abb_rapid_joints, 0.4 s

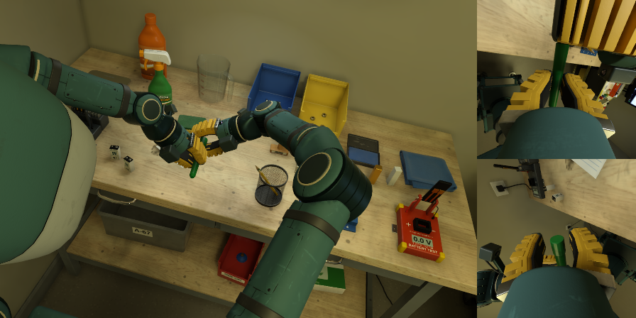R joints 11 55 25 75 18 57 -11, 644 8 190, -9 81 -57, 6 -57 -82, 39. L joints 9 36 26 107 -11 24 27, 571 3 196, 24 -54 -81, 9 -81 57, 11. Torso joints 181. Camera -26 -190 851, 69 10 -71, 25 -96 11
T_ROB_R: MoveAbsJ [10.8,55.5,24.8,74.7,17.8,56.7,-10.8], vmax, fine, tool0;
T_ROB_R: g_MoveTo 39.4;
T_ROB_L: MoveAbsJ [8.9,36.0,26.3,107.2,-11.1,23.7,27.1], vmax, fine, tool0;
T_ROB_L: g_MoveTo 10.8;
Set_torso [180.8];

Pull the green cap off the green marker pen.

T_ROB_R: g_MoveTo 24.5;
T_ROB_L: g_MoveTo 5.1;
